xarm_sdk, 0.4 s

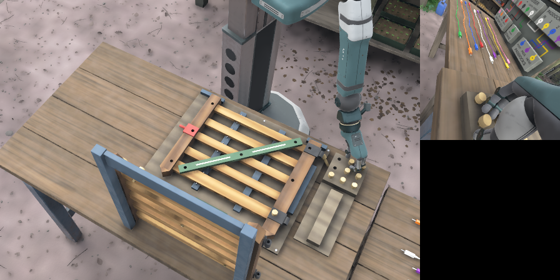R 581 -247 51, 0 0 -100, 89 -45 0, 28, tips 15 25 125, 24 68 125, 6 68 125. Base. Camera 787 -1114 1397, -38 37 -85, 70 72 0
arm.set_servo_cartesian([580.8, -247.3, 50.8, -179.9, 0.3, 63.5])
arm.set_gripper_position(245)
arm.move_thumb(15.0, 25.4, 124.7)
arm.move_index(23.7, 67.8, 124.8)
arm.move_middle(6.1, 68.3, 124.9)
base.move(0.0, 0.0, 0.0)

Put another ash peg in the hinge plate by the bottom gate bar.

arm.set_servo_cartesian([581.1, -247.6, 50.8, -179.9, 0.3, 63.5])
arm.set_gripper_position(148)
arm.move_thumb(15.0, 31.4, 124.7)
arm.move_index(23.8, 63.5, 125.1)
arm.move_middle(6.0, 62.7, 125.2)
base.move(-0.2, 0.0, 0.0)
